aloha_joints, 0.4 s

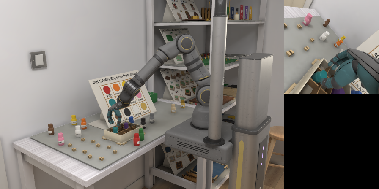R joints -31 19 21 116 -64 38 98, 397 292 97, 0 0 -100, 100 1 0, 34, tips 12 15 105, 18 62 105, 3 63 105. Torso joints 512. Base. Camera -504 1159 559, 62 -74 -25, -77 -64 -2
[-0.536, 0.327, 0.374, 2.017, -1.109, 0.670, 1.715, 0.43, 0.012, 0.015, 0.105, 0.018, 0.062, 0.105, 0.003, 0.063, 0.105, 0.512, 0.000, 0.000, 0.000]

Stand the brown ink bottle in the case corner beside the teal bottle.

[-0.537, 0.331, 0.374, 2.011, -1.106, 0.674, 1.712, 0.43, 0.012, 0.015, 0.105, 0.018, 0.062, 0.105, 0.003, 0.063, 0.105, 0.512, 0.001, 0.004, 0.000]
